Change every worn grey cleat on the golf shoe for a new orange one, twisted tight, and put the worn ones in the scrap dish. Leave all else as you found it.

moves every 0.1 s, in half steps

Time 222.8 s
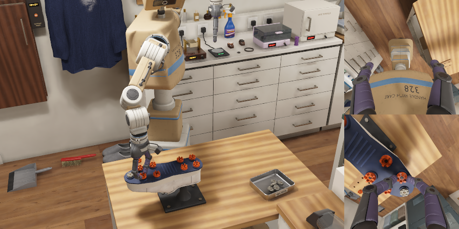C530 R460720530500600501452500412018t500483645i500518646e473628585 L545652709500600500486500401126t500575646i500426647e510587765

R499502504
R499502502
hold
R499496502
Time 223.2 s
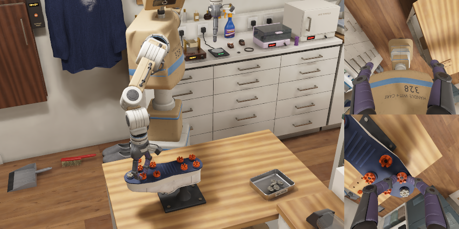C530 R460720530500600500452500412018t500483645i500517646e472629585 L545652709500600500486500401126t500575646i500426647e510588765

hold
hold
hold
hold
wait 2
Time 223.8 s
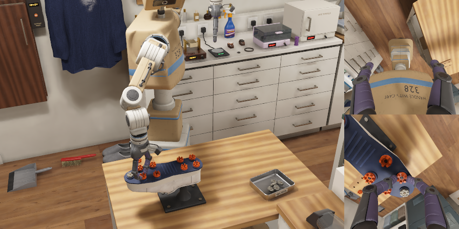C530 R460720530500600501452500412018t500483645i500517646e472629585 L545652709500600500486500401126t500575646i500426647e510588764

R499498502498512499500
R499498502498528499500
R499500502500546500500
R499498502500562500500
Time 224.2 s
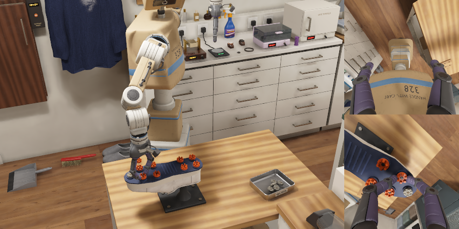C530 R460720531500600500432500427018t500483645i500517646e472628585 L545652709500600500486500401126t500575646i500426647e510588764

R499498502500570500500
R499498502500570500500
R499498502498568499500
R499498502498570499500
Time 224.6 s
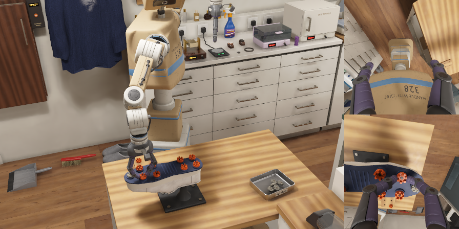C530 R461720531500600500404500471018t500483645i500517646e471626586 L545652709500600500486500401126t500575646i500426647e510588764

R498498501500572500500
R498498501500570500500
R498498501500570500500
R498498501498570499500
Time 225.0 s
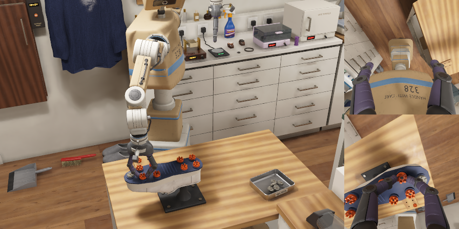C530 R462720531500600501403500523018t500483645i500517646e469625586 L545652709500600500486500401126t500575646i500426647e510588764

R498498501498568499500
R497498503500570500500
R499498504500570500500
R497498503500570500500
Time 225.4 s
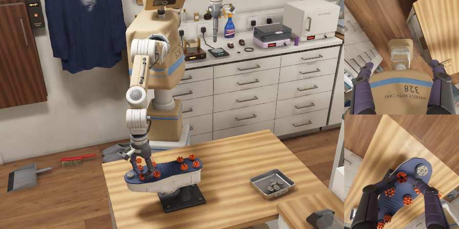C530 R463720531501600500428501569018t500483645i500517646e467624587 L545652709500600500486500401126t500575646i500426647e510588764

R497498503500568500500
R497498503500568500500
R497498503500570500500
R497498503500570500500
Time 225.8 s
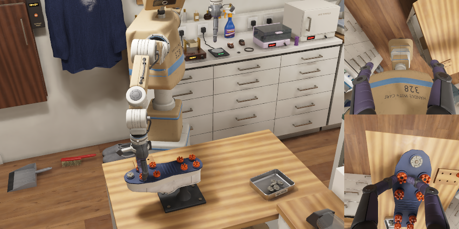C530 R463720530501600500472500596018t500483645i500517646e467624587 L545652709500600500486500401126t500575646i500426647e510588765

R497498503500568500500
R499500504500568500500
R499498504500570500500
R499498504500568500500
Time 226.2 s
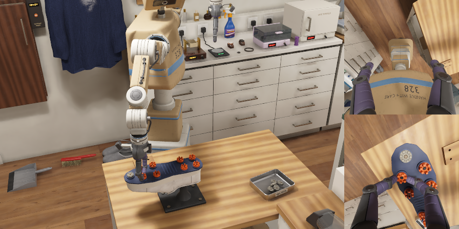C530 R464721530500600500523500597018t500483645i500517646e467624587 L545652709500600500486500401126t500575646i500426647e510587765

R497500503500568500500
R499498504500570500500
R499498504500570500500
R499498504500568500500
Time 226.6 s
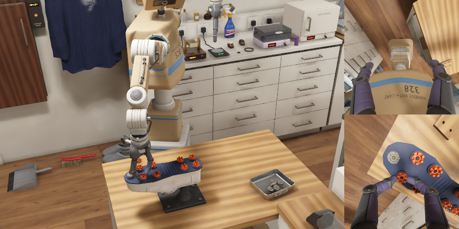C530 R463721529500600500569501572018t500483645i500517646e467625587 L545652709500600500486500401126t500575646i500426647e510587765

R499498504500570500500
R499498504501568498500
R499498504501554498500
R499500504500542500500
